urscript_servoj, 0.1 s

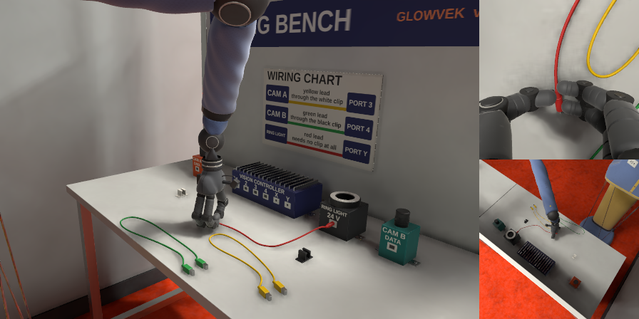R joints 85 43 -124 102 -54 -11 -56, 666 -300 9, 0 0 -100, -92 -39 0, 3, tips 0 -15 157, 15 6 160, -15 14 160. Torso joints 929. Base. Camera 36 -1150 518, 63 73 -28, 76 -65 1
servoj([1.4826, 0.7516, -2.1688, 1.7818, -0.9402, -0.1964, -0.9822])
rq_move(250)
set_thumb([0.000, -0.015, 0.157])
set_index([0.015, 0.006, 0.160])
set_middle([-0.015, 0.014, 0.160])
set_torso([0.929])
set_base([0.000, 0.000, 0.0000])

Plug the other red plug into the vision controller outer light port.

servoj([1.4794, 0.7484, -2.1735, 1.7784, -0.9314, -0.1995, -0.9827])
rq_move(255)
set_thumb([0.000, -0.004, 0.151])
set_index([0.015, -0.004, 0.153])
set_middle([-0.015, 0.003, 0.154])
set_base([0.000, 0.000, -0.0002])
